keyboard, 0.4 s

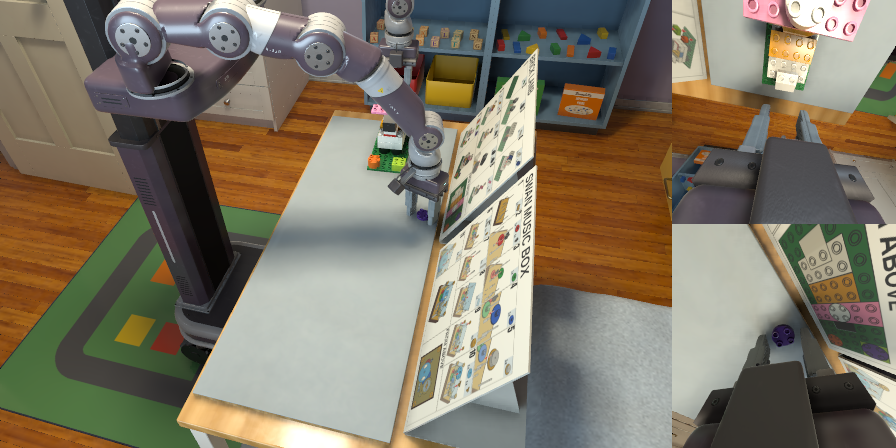R 145 846 881, 0 100 -1, 79 -1 -62, 46. L 116 730 1243, -1 100 0, -97 -1 24, 39. Base. Camera 873, -4 70 71, 100 6 0

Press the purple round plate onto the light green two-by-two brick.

R> r1 w1 x46
